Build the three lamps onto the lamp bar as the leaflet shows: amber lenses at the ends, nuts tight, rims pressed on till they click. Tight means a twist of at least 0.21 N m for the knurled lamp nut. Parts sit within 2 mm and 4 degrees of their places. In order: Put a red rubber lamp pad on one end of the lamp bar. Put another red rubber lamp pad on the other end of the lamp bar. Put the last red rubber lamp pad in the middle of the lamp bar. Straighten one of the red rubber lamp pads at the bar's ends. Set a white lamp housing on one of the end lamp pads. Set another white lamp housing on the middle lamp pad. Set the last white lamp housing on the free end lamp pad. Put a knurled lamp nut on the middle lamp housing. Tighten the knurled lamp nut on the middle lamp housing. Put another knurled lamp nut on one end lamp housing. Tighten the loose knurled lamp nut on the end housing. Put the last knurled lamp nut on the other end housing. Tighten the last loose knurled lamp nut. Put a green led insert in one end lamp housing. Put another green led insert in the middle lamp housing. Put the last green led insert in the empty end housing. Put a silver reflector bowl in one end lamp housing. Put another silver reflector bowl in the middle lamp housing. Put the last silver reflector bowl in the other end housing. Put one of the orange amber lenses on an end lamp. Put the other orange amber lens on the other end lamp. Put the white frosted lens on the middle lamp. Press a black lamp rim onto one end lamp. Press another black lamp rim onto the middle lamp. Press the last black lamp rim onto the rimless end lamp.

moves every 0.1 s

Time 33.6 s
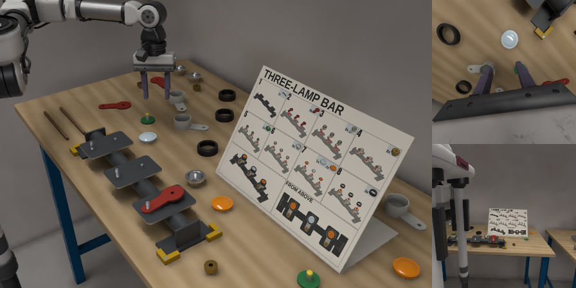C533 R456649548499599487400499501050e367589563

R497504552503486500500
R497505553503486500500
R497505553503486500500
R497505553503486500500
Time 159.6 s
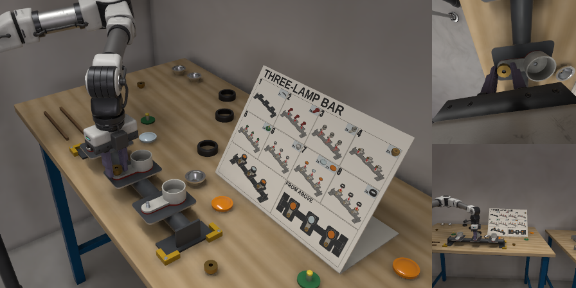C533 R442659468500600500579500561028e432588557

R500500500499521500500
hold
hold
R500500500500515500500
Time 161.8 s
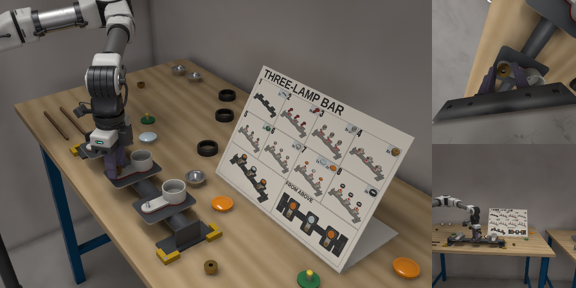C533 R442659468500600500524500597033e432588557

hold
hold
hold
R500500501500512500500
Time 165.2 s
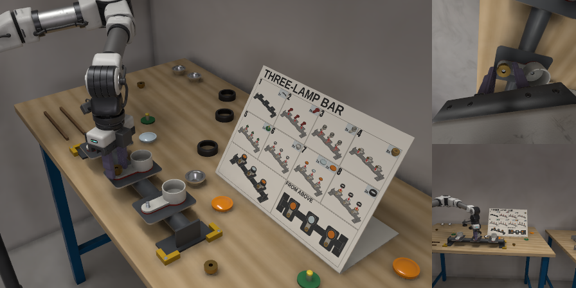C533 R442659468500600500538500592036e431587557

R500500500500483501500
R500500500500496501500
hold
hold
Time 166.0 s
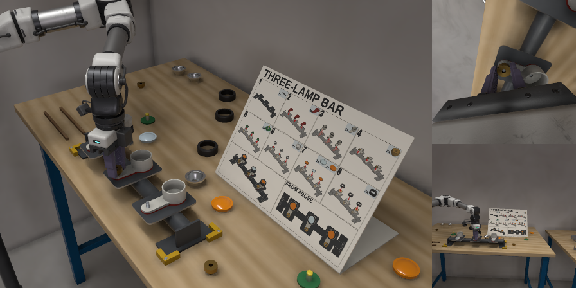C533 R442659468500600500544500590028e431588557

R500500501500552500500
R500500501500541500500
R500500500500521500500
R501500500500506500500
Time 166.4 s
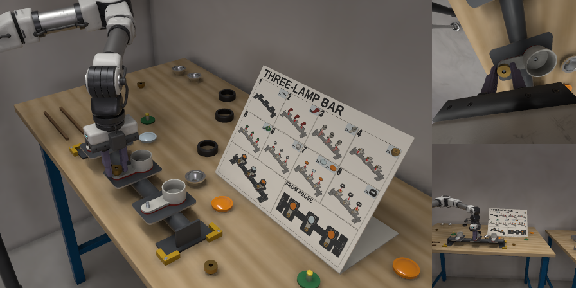C533 R442659468500600500585500553027e432589557

hold
hold
R500500500500515500500
R500500500500527500500
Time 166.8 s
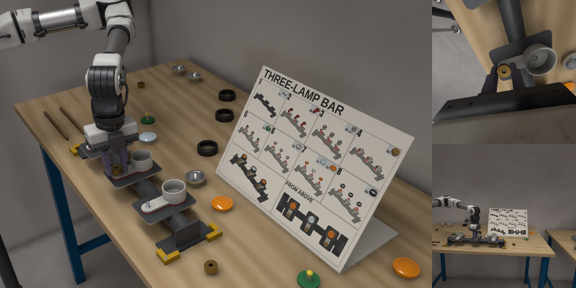C533 R442659468500600500589500545027e432589557

R500500500500520500500
hold
hold
R500500500499501500515
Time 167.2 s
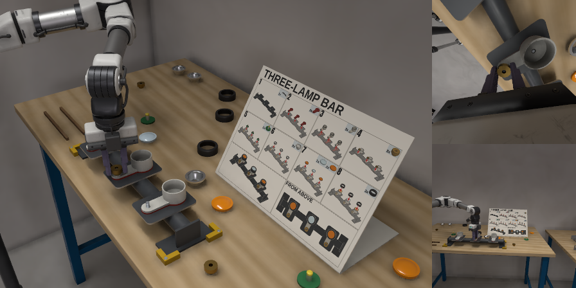C533 R442659468500600500596500529027e432589557

R500500500499501500509
hold
hold
hold
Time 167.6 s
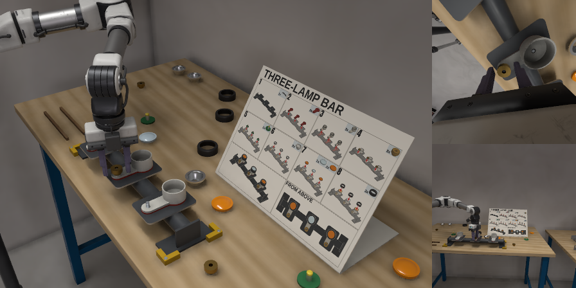C533 R442659468500600500596501529042e432589558

hold
R500500500500497500500
R500500500501481500500
R500500500501464500500e500500500
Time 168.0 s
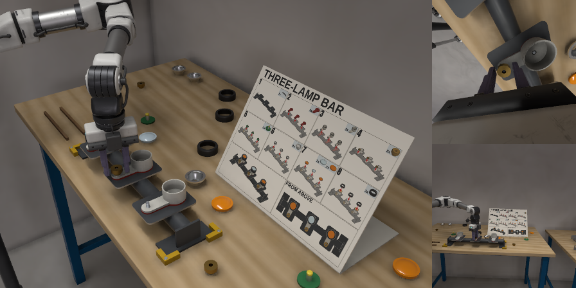C533 R442659468500600500592500540036e432589558

R500500500500455500500
R500500500500454500500
R500500500500454500500
R500501500500457500464
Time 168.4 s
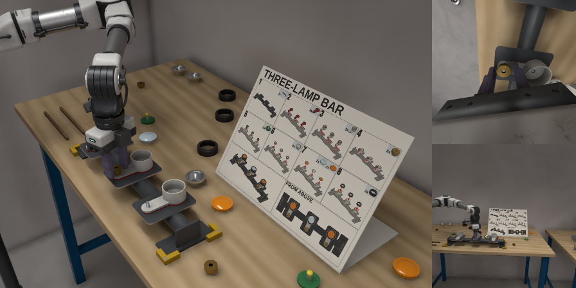C533 R442659468500600500546500589036e431588558

R500500500500473500500
R500500500500490501500
R500500500
hold
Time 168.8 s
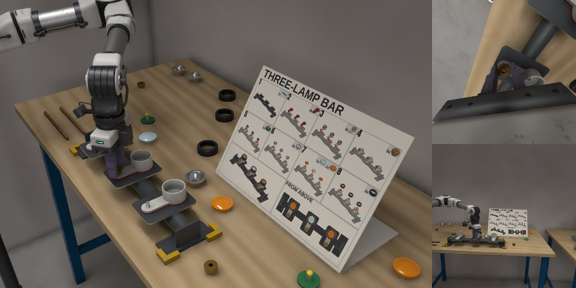C533 R442659468500600500523501597027e431588558

hold
R500500500500504500500
R500500500500522499500
R500500500500542499500
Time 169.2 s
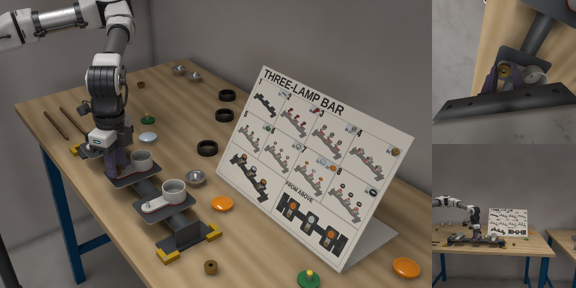C533 R442659468500600500543500590028e431588557

R500500501500552500500
R500500501500549500500
R500500500500531500500
R500500500500512500500
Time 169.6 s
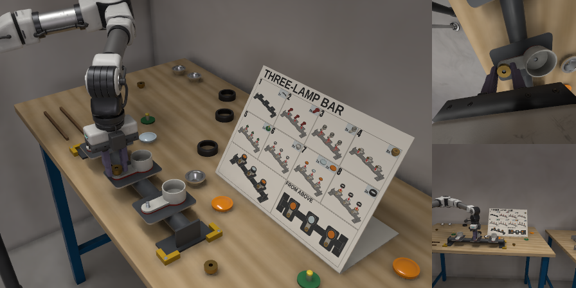C533 R442659468500600500585500553027e432589557

hold
hold
R501500500500515500500
R501500500499527500500
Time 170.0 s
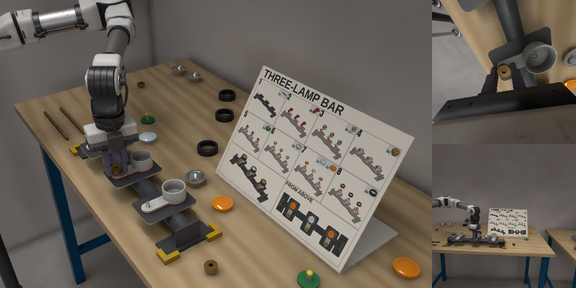C533 R442659468500600500592500540027e432589557

R500500500499520500500
R500500501
R500500501500503500500
hold
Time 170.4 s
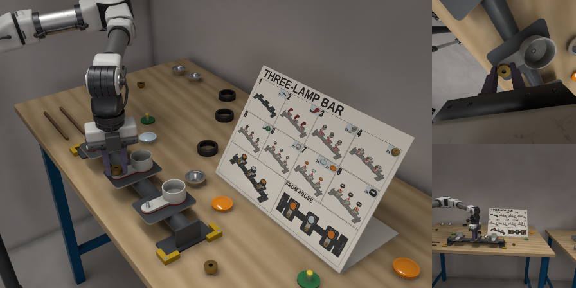C533 R442659468500600500596500529027e432590558

hold
R500500500500501500515
R500500500500501500509
hold
hold
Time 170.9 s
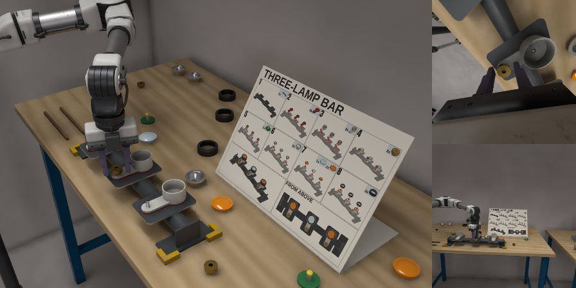C533 R442659468500600500596500529038e432590558

R500500500501490500500
R500500500501471500500
R500500500500458500500
R500500500500454500500
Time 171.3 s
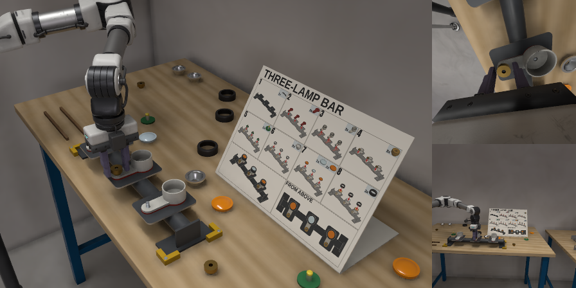C533 R442659468500600500579500561036e432589558

R500500500500454500500
R500500500500454500500
R500500500500464501464
R500500500500483501500
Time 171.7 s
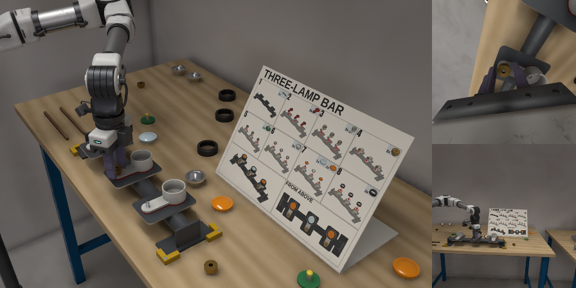C533 R442659468500600500527500596036e431587557

R500500500500496500500
hold
hold
hold
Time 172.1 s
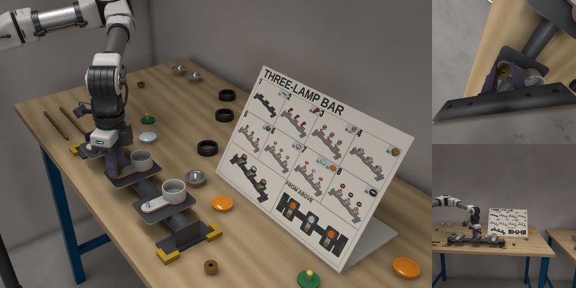C533 R442659468500600500523500597027e431587557

hold
hold
R500500500500512500500
R500500500500533500500
R500500501500548500500
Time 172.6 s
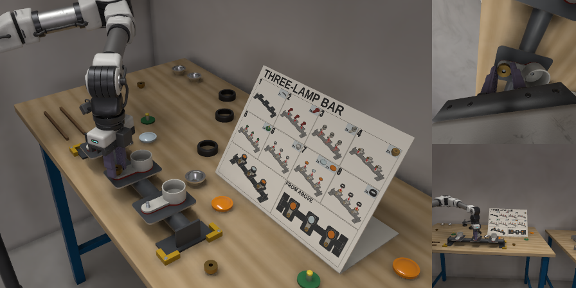C533 R442659468500600500552500585027e431588557

R500500501500552500500
R500500500500541500500
R500500500499521500500
hold
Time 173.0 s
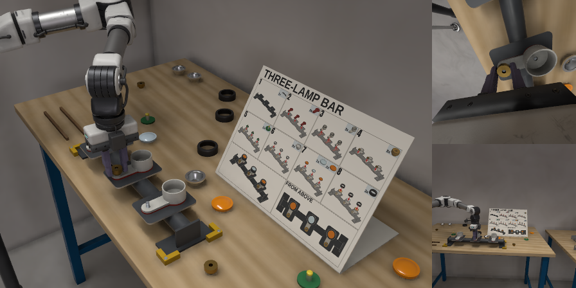C533 R442659468500600500585500553027e432589557

R500500500500501500500
hold
hold
R500500500500515500500
R500500500500527500500
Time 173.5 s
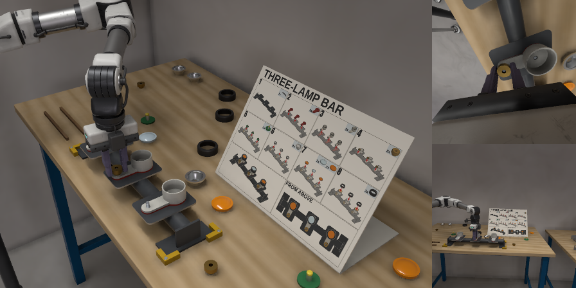C533 R442659468500600500592500540027e432589557

R500500500500520500500
hold
hold
R500500500500502500515
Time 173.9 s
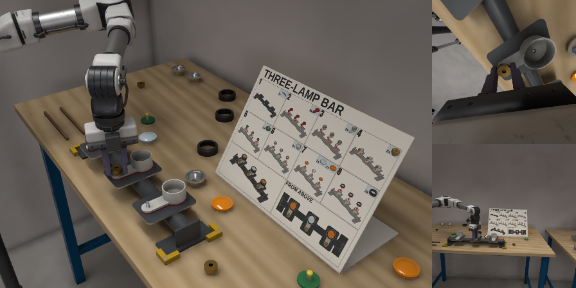C533 R442659468500600500596500530027e432589557

R500500500500502500509
hold
hold
hold
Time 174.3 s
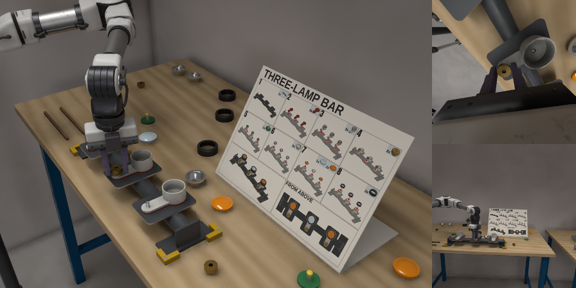C533 R442659468500600500596500529036e432589557

hold
R500500500500497500500
R500500500500480500500
R500500500500463500500
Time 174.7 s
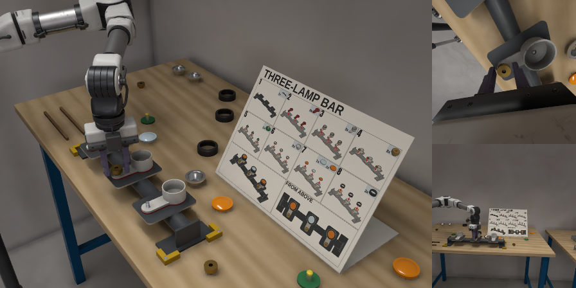C533 R442659468500600500592500540036e432589557

R500500500500456500500
R500501500500454500500e500501501
R500501500500454500500
R500500500500457500464
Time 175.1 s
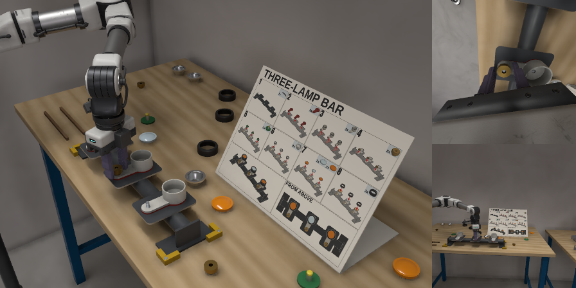C533 R442659468500600500539500592036e432588558

R500500500500473500500
R500500500500490500500
hold
hold
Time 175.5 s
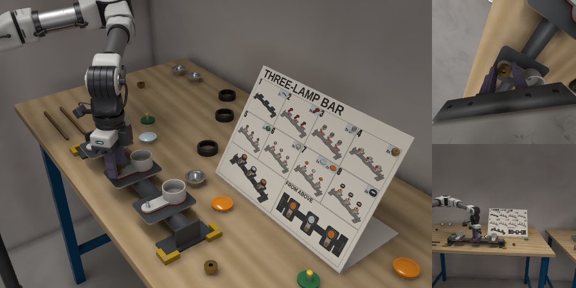C533 R442659468500600500523500597028e432588557

hold
R500500501500504500500
R500500501500522500500
R500500500500542500500
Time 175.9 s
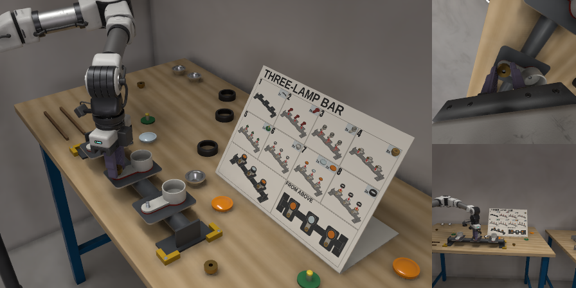C533 R442659468500600500535500594028e431588558

R500500500500552500500
R500500500500549500500
R500500500500531500500
R500500500500512500500
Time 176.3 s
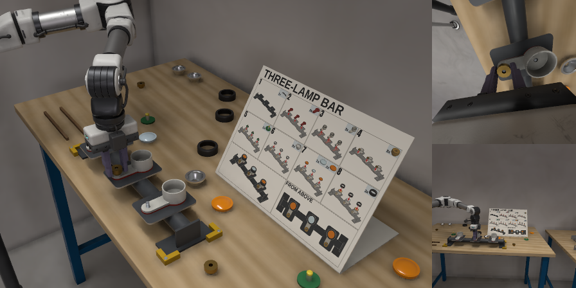C533 R442659468500600500584500554027e432589557

hold
hold
R500500500499515500500
R500500500499527500500
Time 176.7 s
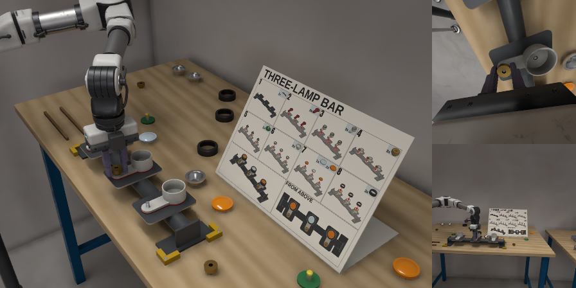C533 R442659468500600500589500545027e432590558

R500500500500520500500
hold
R500500500500503500500
hold
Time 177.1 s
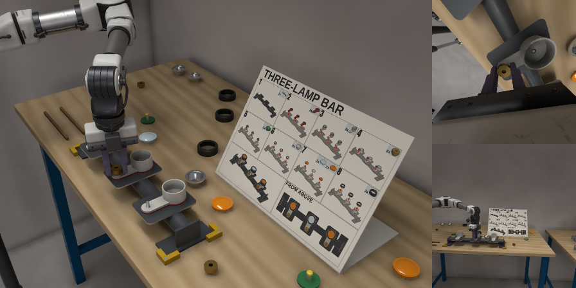C533 R442659468500600500596500529027e432590558

hold
R500500500500501500514
R500500500500501500509
hold
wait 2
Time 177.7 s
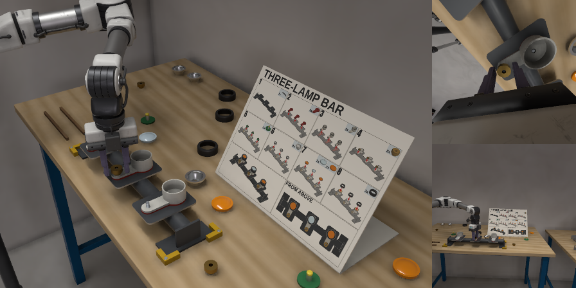C533 R442659468500600500596500529036e432590558

hold
R500500500500490500500
R500500500500471500500
R500500500500458500500
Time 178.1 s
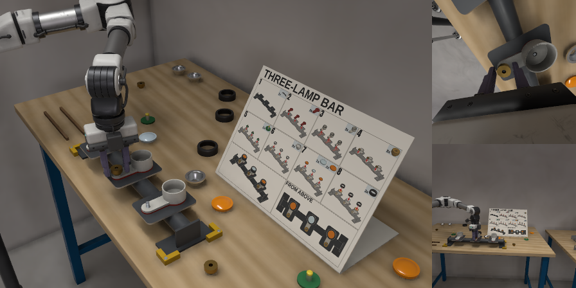C533 R442659468500600500588500547036e432590558

R500500501500454500500
R500500501500454500500
R500500500500454500500
R500500500501464501464
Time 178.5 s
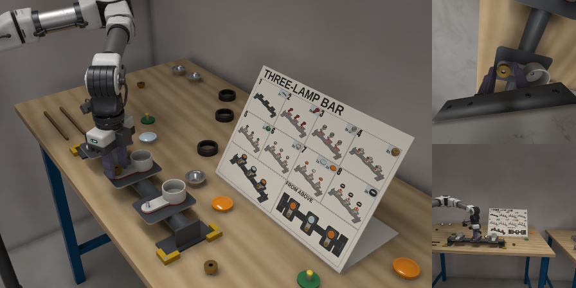C533 R442659468501600500538500593036e431588558

R500500500500483501500
R500500500500496500500
hold
hold
hold
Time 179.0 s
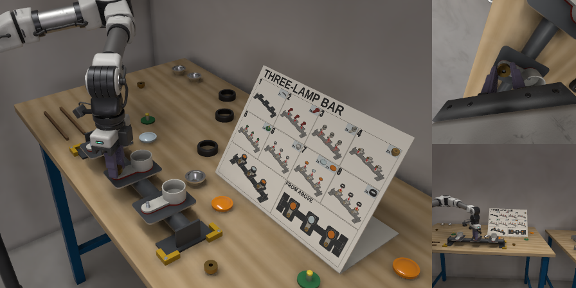C533 R442659468500600500523500597027e431588557

R500500500500512500500
R500500500500533500500
R500500500500548500500
R500500501500553500500
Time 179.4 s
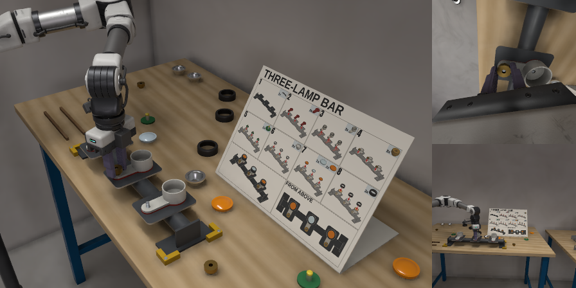C533 R442659468500600500560500580027e432588557

R500500501499541500500
R500500500499521500500
hold
hold
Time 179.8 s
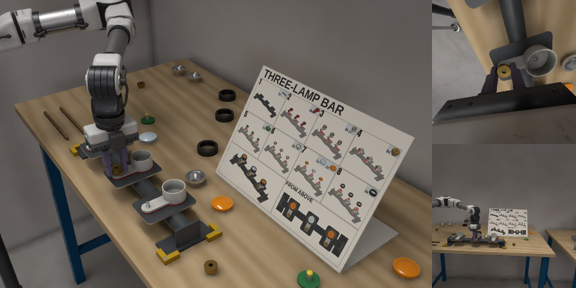C533 R442659468500600500585500552027e432589558

R501500500500500500515
R501500500500500500509
hold
R500500500
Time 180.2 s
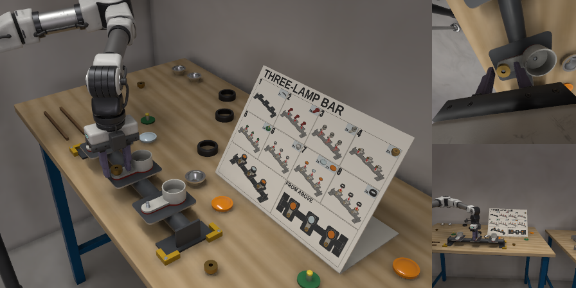C533 R442659468500600500585500552038e432589558

hold
hold
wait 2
R500490500
R500480502500499500514
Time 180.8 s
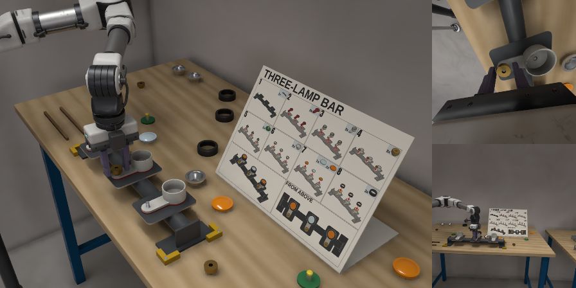C533 R442658468500600500585500552036e431588558

R500475509500496500500
R499476518500493500500
R498479530500490500500
R498485542501487500500
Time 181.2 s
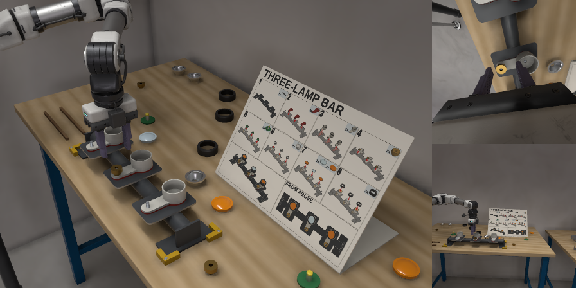C533 R441648476500600499580500560050e427583566

R498491550501485500500
R497495552500483500500
R497499552500481500500
R498501550500481501500
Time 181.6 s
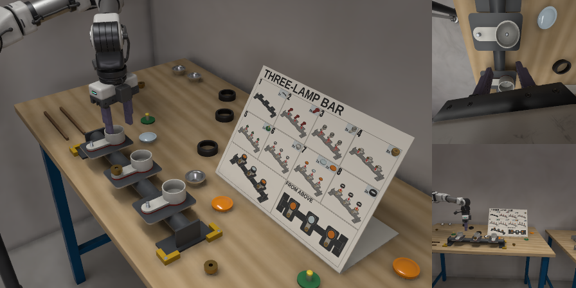C533 R440645498501600500562500579050e414580585

R498502548500481501500
R498502546501481500500
R498503545501481500500
R498503544500481500500
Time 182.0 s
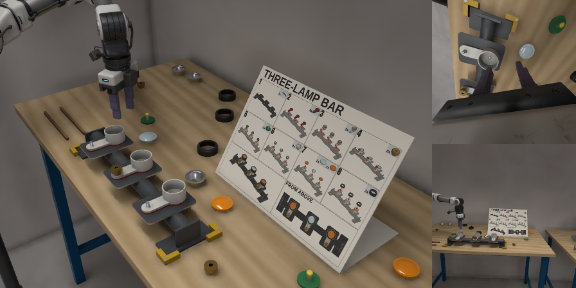C533 R439646519500600500537500593050e398580599

R498503542500481500500
R498503542501481500500
R498504541501481501500
R498504541500480501500
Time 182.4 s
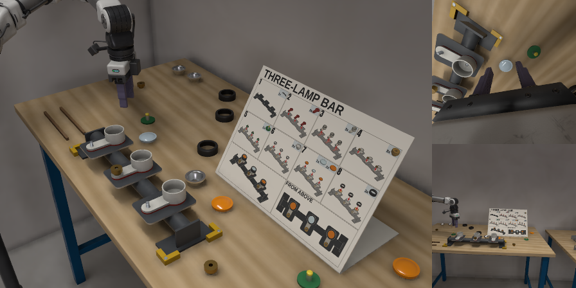C533 R438647537500600500509500600050e382581608

R498504541500480500500
R498504541500481500500
R498504541500481500500
R499505541501481500500
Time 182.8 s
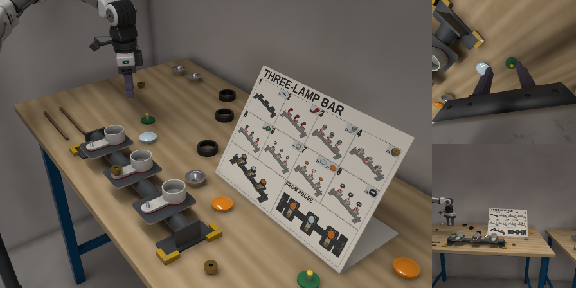C533 R436649556500600499479501598050e367581613

R499505542501481500500
R498505543500481500500
R498505544500481500500
R498506545500481500500e477506503
